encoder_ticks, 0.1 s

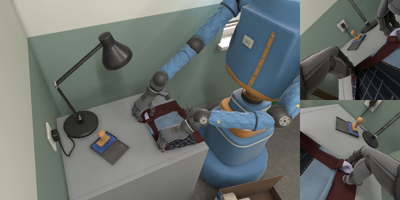R joints 53 -1 -40 46 10 -61 36, 661 -78 19, -12 1 -99, 99 -4 -12, 43, tips 17 16 123, 26 76 124, 6 77 124, -15 78 121. L joints 36 10 -35 71 -2 -41 33, 668 122 31, 31 -4 -95, -94 13 -31, 0, tips 15 -37 125, 24 -49 125, 6 -49 125, -13 -48 121. Torso joints 336. Camera 939 585 824, -30 -65 -69, -91 41 1
2655,2032,1592,2576,2163,1348,2462,43,17,16,123,26,76,124,6,77,124,-15,78,121,2463,2164,1645,2852,2026,1577,2419,0,15,-37,125,24,-49,125,6,-49,125,-13,-48,121,336

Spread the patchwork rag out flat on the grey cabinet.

2677,2041,1553,2540,2172,1351,2539,45,17,16,123,27,78,124,6,78,124,-16,77,121,2474,2154,1649,2826,2019,1585,2425,0,23,-79,102,22,-26,113,6,-35,118,-12,-49,121,335
